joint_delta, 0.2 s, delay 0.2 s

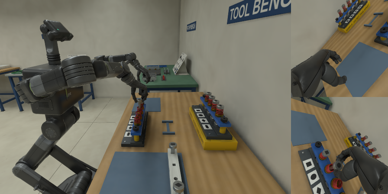R joints 113 23 -104 106 75 -56 57, 470 28 1013, 0 -1 -100, 82 57 0, 26, tips 16 25 124, 24 66 126, 6 65 125, -10 43 56, -22 42 51. L joints 130 84 -120 105 93 -59 4, 456 418 1022, 0 0 -100, -96 29 0, 50, tips 15 -14 124, 24 -80 125, 6 -80 125, -10 -40 66, -21 -39 60. Torso joints 281. Base. Camera 591 -853 1359, -9 93 -35, 100 8 -4

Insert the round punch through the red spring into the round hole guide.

R497500499501495501503485t502528491i497482494m500488496r500499500l501500501 L500500500500500500500499t500500500m500500500l500500500 B500500500
